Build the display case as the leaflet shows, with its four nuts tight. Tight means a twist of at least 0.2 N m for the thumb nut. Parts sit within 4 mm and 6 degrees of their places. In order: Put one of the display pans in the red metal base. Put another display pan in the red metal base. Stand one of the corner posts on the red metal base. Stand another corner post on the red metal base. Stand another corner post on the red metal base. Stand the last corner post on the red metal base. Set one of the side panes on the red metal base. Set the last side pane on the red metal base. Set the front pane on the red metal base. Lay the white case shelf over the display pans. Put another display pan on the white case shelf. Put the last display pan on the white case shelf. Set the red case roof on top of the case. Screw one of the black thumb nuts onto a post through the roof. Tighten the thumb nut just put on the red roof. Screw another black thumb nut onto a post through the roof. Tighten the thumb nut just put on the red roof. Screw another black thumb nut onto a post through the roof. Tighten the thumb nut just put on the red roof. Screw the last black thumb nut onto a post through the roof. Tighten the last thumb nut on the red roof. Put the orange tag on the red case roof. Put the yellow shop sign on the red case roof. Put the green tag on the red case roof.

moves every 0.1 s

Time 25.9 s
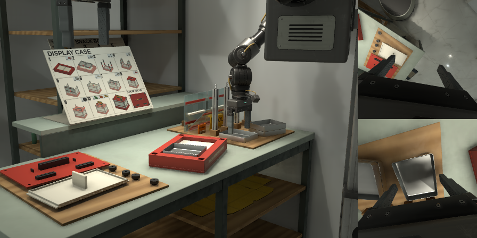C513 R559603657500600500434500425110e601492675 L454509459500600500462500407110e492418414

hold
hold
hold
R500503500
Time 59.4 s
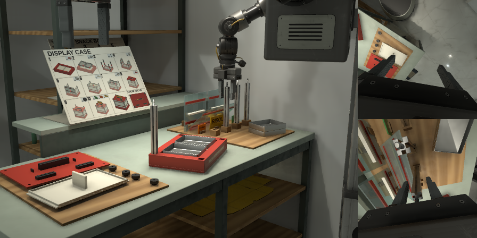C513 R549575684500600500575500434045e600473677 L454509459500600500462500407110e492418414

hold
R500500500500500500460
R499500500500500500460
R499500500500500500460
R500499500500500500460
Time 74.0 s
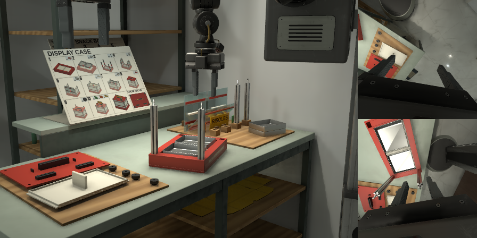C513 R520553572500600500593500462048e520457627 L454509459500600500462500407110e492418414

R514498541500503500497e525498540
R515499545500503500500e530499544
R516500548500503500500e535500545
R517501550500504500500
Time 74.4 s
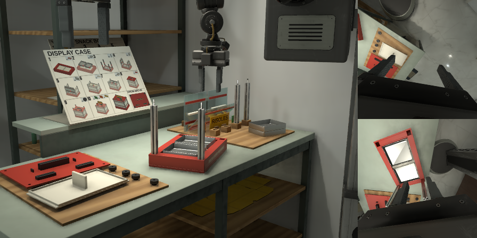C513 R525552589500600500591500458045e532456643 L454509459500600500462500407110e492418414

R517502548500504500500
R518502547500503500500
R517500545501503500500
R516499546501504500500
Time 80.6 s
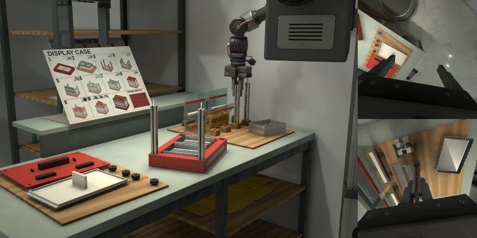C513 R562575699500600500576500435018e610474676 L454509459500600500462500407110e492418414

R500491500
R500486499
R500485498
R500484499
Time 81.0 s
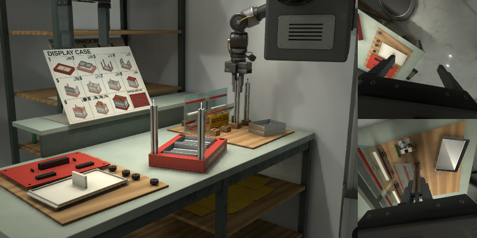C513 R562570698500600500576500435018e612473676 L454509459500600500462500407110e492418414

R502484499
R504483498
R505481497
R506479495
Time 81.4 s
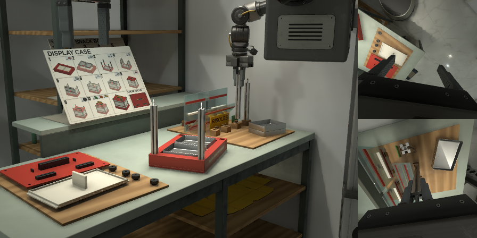C513 R564563698500600500576500435018e616472676 L454509459500600500462500407110e492418414

R507478493
R505480492
R502483491
R498488489500499499500
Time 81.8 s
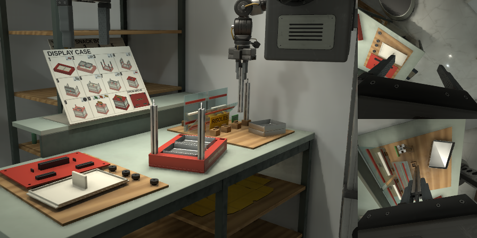C513 R566555694500600500576500435018e620471675 L454509459500600500462500407110e492418414

R492491487500498500500
R485495484500498500500
R479497480499497500500
R474499475499496500500
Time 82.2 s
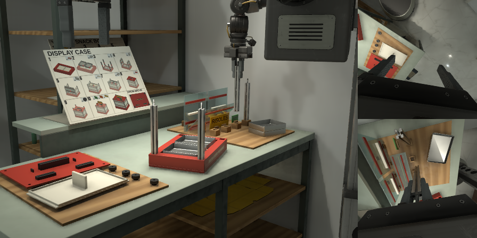C513 R559553688500600500578500437018e617470676 L454509459500600500462500407110e492418414

R469499472500495500500e474492503
R466499469500495500500e468490502
R464499468500494500500
R463498467500494500500
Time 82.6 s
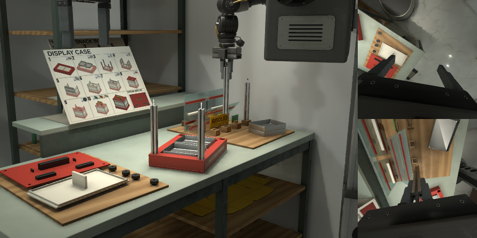C513 R546553676500600500582500443018e605467677 L454509459500600500462500407110e492418414

R463498467500494500500
R464499467499495500500e459488496
R465500467499495500500e458487494
R465500469500494500500e458490492
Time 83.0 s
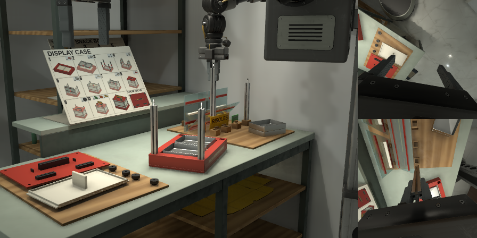C513 R532553663501600500586500449018e588463675 L454509459500600500462500407110e492418414

R465501469500494500500e459495491
R465502469500494500500e459497489
R465501468500495501500e459497487
R467500468500495501500
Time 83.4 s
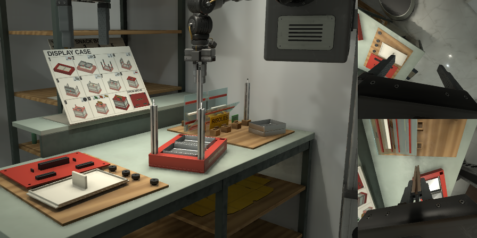C513 R518554651500600500590500456018e571461671 L454509459500600500462500407110e492418414

R468498470500495500500
R471499473500495500500
R473499477500496500500
R478502481500497501500
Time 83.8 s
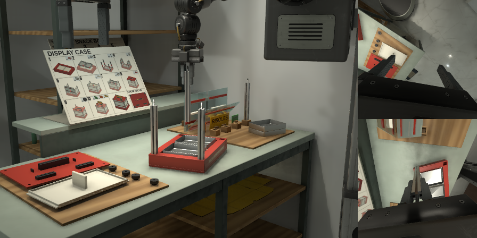C513 R506554640500600500592500462018e558461665 L454509459500600500462500407110e492418414

R483504483500497501500
R489510487
R493513491500499500500
R496515496
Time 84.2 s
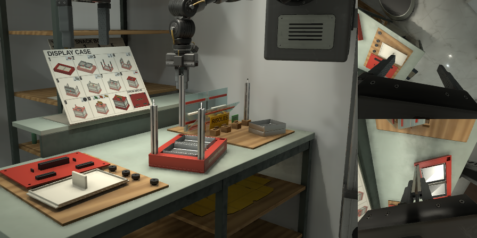C513 R502558636500600500593500464018e551463661 L454509459500600500462500407110e492418414

R498513498
R500510499
R501507499
R502505500
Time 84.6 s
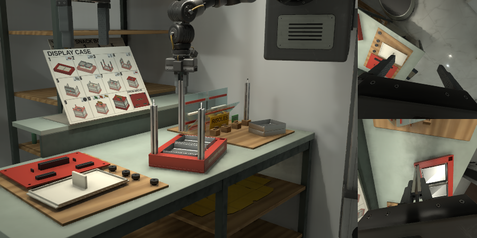C513 R501562635500600500593500464018e550466661 L454509459500600500462500407110e492418414

R501504500
R501503500
R500503500e499498499
R500502500
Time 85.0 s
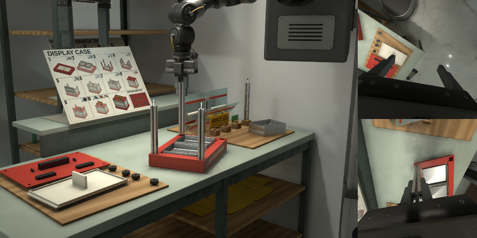C513 R502564635500600500593500464018e550467661 L454509459500600500462500407110e492418414

R500501500
R501501500
R501501500
hold
hold
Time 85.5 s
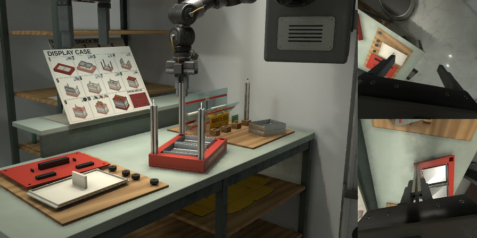C513 R502564635500600500593500464018e550467660 L454509459500600500462500407110e492418414

R500500500
hold
R500501501
R500501501
R500502501
R500502500
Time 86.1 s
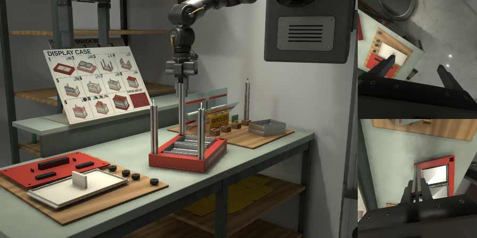C513 R502565636500600500593500464018e550467660 L454509459500600500462500407110e492418414

R500502500
R499501500
hold
hold
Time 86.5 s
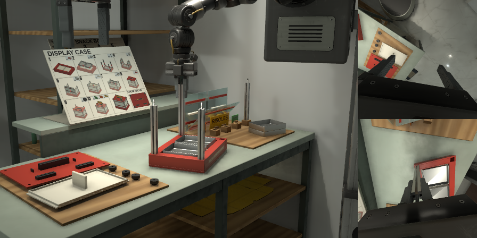C513 R501565636500600500593500464018e549468660 L454509459500600500462500407110e492418414

hold
hold
R500499499
hold
R500499499
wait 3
R501501500
hold
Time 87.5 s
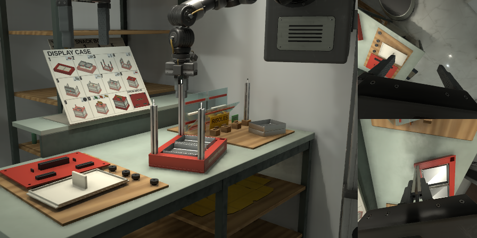C513 R501565635500600500593500464018e549468660 L454509459500600500462500407110e492418414

R501502500
R500501499
R500502499
hold
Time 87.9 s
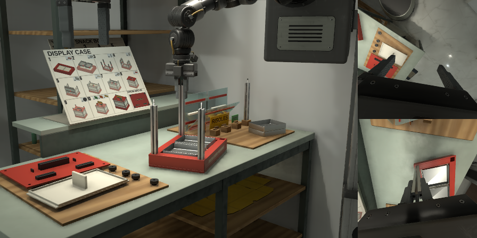C513 R501566635500600500593500464018e549468660 L454509459500600500462500407110e492418414

R500502500
hold
hold
hold
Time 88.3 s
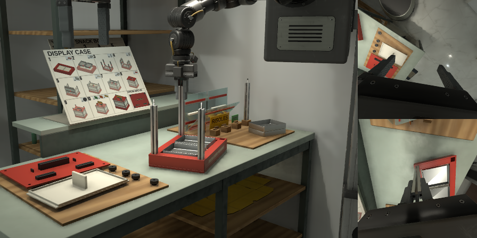C513 R501567635500600500593500464018e549469660 L454509459500600500462500407110e492418414

R501502500
R500505499
R500508499
R500508500
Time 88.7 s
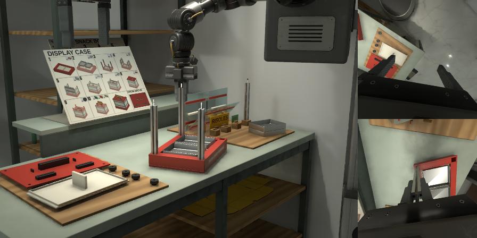C513 R501569635500600501593500464018e548470660 L454509459500600500462500407110e492418414

R500508500499500500500
R501508501
R501508500
R501508500
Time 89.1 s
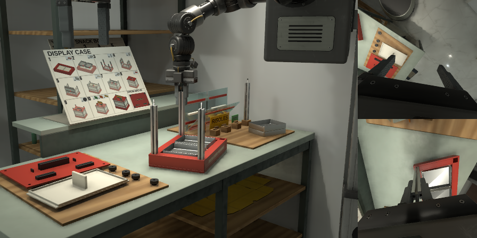C513 R502573635500600500593500464018e548472660 L454509459500600500462500407110e492418414

R500506500
R500504500
R499503500
R499503500
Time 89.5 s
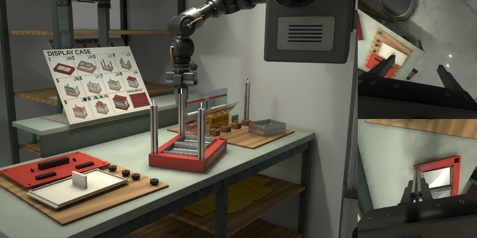C513 R501574635500600500593500464018e548474660 L454509459500600500462500407110e492418414

R500503499
R500505499
hold
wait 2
R500503500
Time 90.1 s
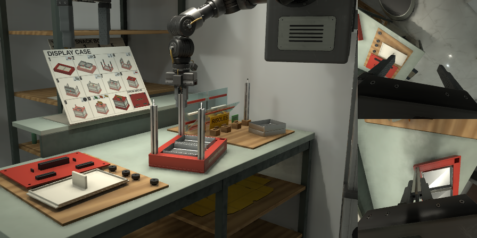C513 R501574635500600500593500464018e547474659 L454509459500600500462500407110e492418414

R501501500
hold
R501501500500500500522
hold
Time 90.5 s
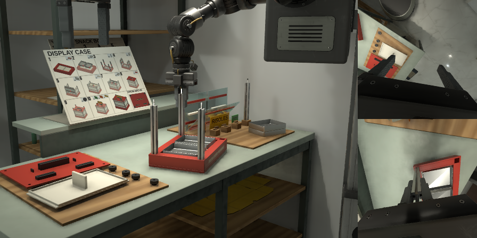C513 R501574635500600500593500464018e548474660 L454509459500600500462500407110e492418414

hold
hold
hold
hold
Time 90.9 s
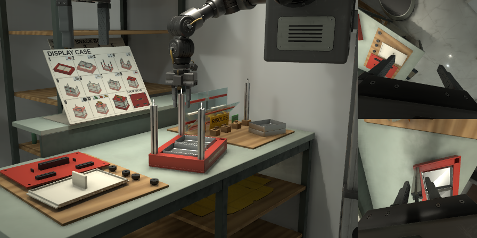C513 R501575635500600500593500464040e548474660 L454509459500600500462500407110e492418414

R500494500
R500488500500500500504
R500479500
R501473500500500500507
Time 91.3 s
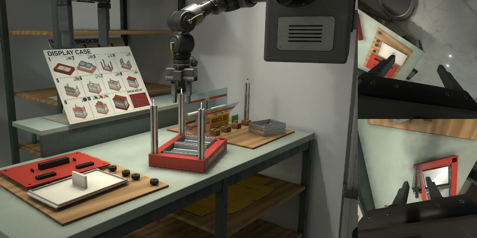C513 R501569635500600500593500464047e549472660 L454509459500600500462500407110e492418414

R501469500e505479502
R501468500500499500500e505477502
R502472503500498500500e506480502
R504477506500497500503
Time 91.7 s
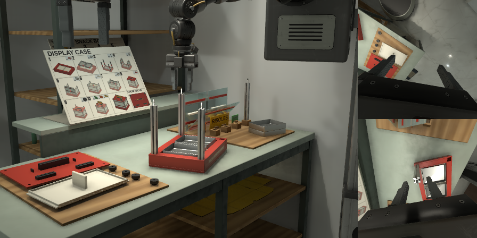C513 R502557636500600500594500466050e551463661 L454509459500600500462500407110e492418414

R508485509499495499500
R510489512500492500500
R515495516500489500500
R520498521500487500500
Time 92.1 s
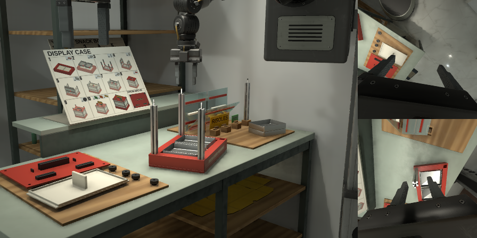C513 R507554641500600500597500477050e556460664 L454509459500600500462500407110e492418414

R524499524500485500500
R527499527500483500500
R529499530500482500500
R531500532500481500500e536498513
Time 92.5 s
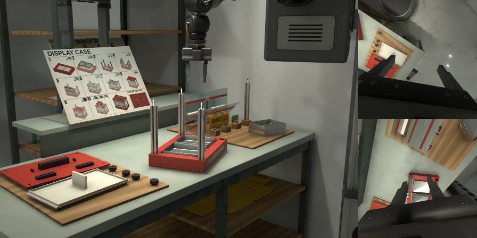C513 R518553652500600500600500500050e569460670 L454509459500600500462500407110e492418414

R532501532500481500500e536498512
R531500531500481500500
R531500531500481499500
R530500531500481499500
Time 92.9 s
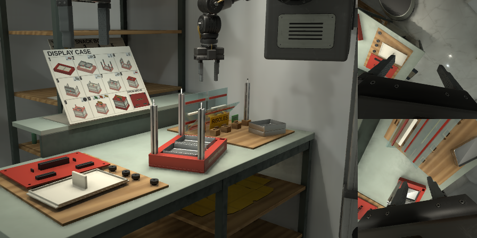C513 R530553665500600500596500526050e583460674 L454509459500600500462500407110e492418414

R528500531500481500500
R528500530500481500500
R529500531501481500500
R530500530501481500500
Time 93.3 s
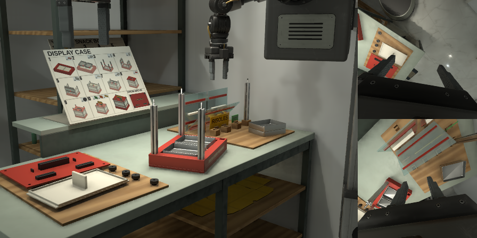C513 R541553677500600500586500550050e596462676 L454509459500600500462500407110e492418414

R530500529500482500500
R526500527500483500500
R517501518500489500500
hold
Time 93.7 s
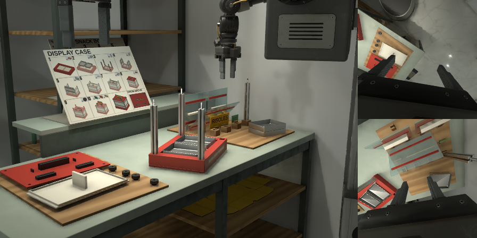C513 R550554686500600499575501566050e606464676 L454509459500600500462500407110e492418414

R501500501
hold
hold
hold
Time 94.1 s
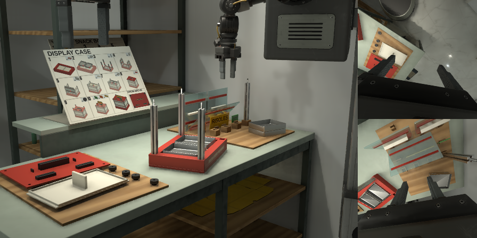C513 R550554686500600500575500566050e606464676 L454509459500600500462500407110e492418414

R508500509500494500500
R515500517500489500500
R520500521500490500500
R520500520500493500500
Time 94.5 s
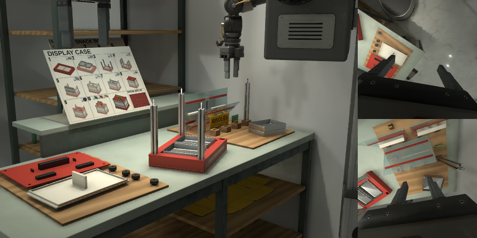C513 R556554692500600500567500574050e610465676 L454509459500600500462500407110e492418414

R521500521
R522500522
R521499522
R520498523501500500500
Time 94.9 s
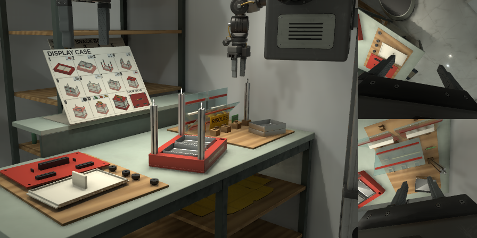C513 R564553700500600499566500575050e615467676 L454509459500600500462500407110e492418414

R520498524
R521500523
R520502522
R517504520
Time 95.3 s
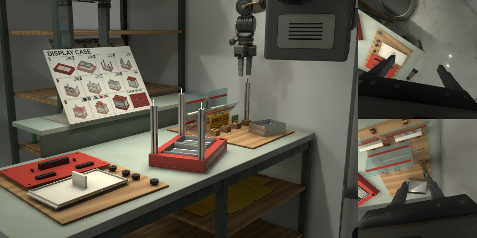C513 R572554710500600500566500575050e619468675 L454509459500600500462500407110e492418414

R513508515
R511513510
R507517506
R504519503
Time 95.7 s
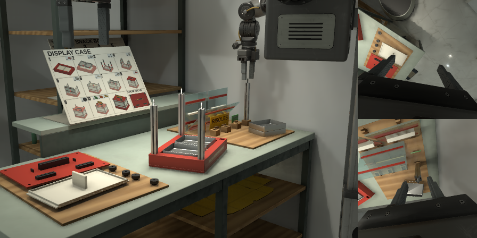C513 R576559713500600500566500575050e619469675 L454509459500600500462500407110e492418414

R501520502
R501520502e495508501
R500519502e495510501
R500519502
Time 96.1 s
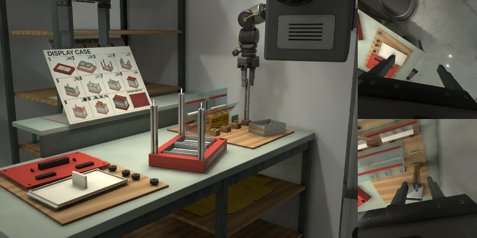C513 R576566714500600500566500575050e617472676 L454509459500600500462500407110e492418414

R500518501
R500517500
R501514500
R501510500
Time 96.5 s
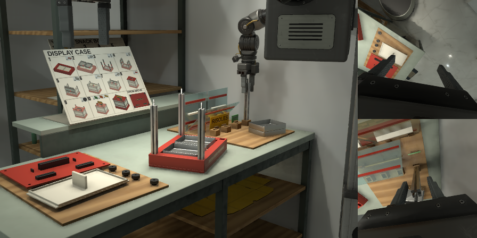C513 R576573714500600500566500575050e614475676 L454509459500600500462500407110e492418414

hold
hold
hold
R499500500
hold
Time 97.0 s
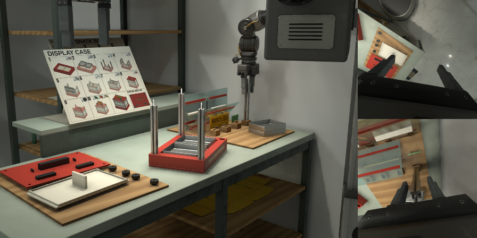C513 R576574714500600500566500575050e614475676 L454509459500600500462500407110e492418414

hold
hold
R500500499
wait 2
R500500500
hold
R500500500500500500460
R500500500500500500460
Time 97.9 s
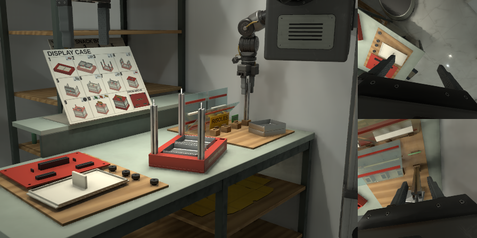C513 R576574714500600500566500575050e614475676 L454509459500600500462500407110e492418414

R500500500500500500460
hold
R500500500500500500465
hold
